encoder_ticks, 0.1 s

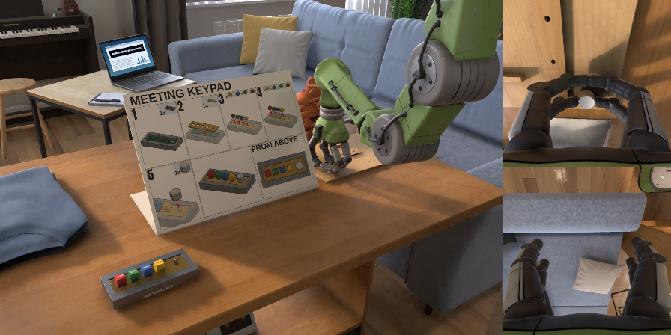R joints 60 67 -11 51 130 134 -20, 388 -734 208, 0 0 -100, 0 100 0, 126, tips 18 -74 147, 18 74 147, -18 74 147, -18 -74 147. L joints -15 -2 20 85 138 128 150, 454 82 11, 0 -5 -100, -100 0 0, 0, tips 18 8 130, 18 -4 130, -18 -18 130, -18 18 130. Torso joints 761. Base. Camera -363 841 574, 75 -48 -46, -53 -85 1
2734,2805,1918,2624,3530,3574,1821,126,18,-74,147,18,74,147,-18,74,147,-18,-74,147,1877,2026,2277,3011,3614,3501,3754,0,18,8,130,18,-4,130,-18,-18,130,-18,18,130,761,0,0,2048

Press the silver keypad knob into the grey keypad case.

2734,2805,1918,2625,3530,3574,1820,126,18,-74,147,18,74,147,-18,74,147,-18,-74,147,1877,2018,2295,3020,3593,3533,3735,0,18,3,127,18,4,125,-18,-11,126,-18,10,126,761,0,0,2048
